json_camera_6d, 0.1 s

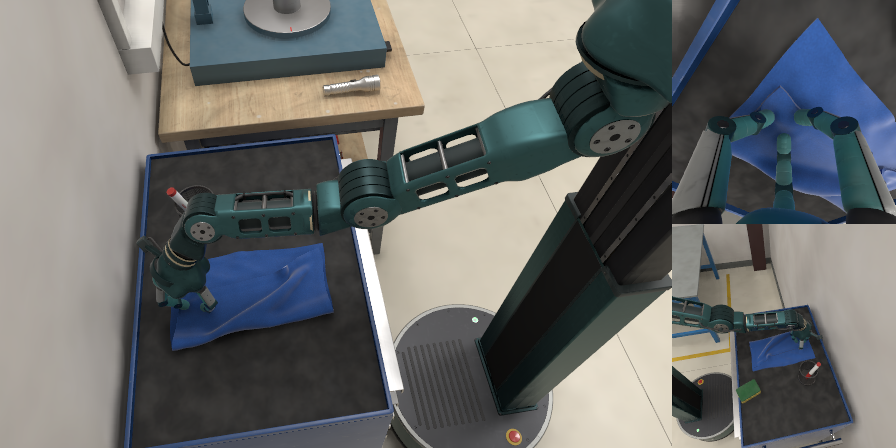R -274 147 998, 0 57 82, 91 -35 24, 28, tips 0 -22 152, 20 11 152, -19 11 153. Camera 927, 0 -57 -82
{"arm": {"position": [-0.274, 0.147, 0.998], "rotation": [-0.424, -0.745, 0.516, 0.906, -0.350, 0.239], "gripper": 0.028, "thumb": [0.000, -0.022, 0.152], "index": [0.020, 0.011, 0.152], "middle": [-0.019, 0.011, 0.153]}}

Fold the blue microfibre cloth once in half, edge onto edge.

{"arm": {"position": [-0.274, 0.147, 0.999], "rotation": [-0.424, -0.745, 0.516, 0.906, -0.349, 0.239], "gripper": 0.012, "thumb": [0.000, -0.014, 0.149], "index": [0.010, 0.005, 0.148], "middle": [-0.008, 0.005, 0.148]}}
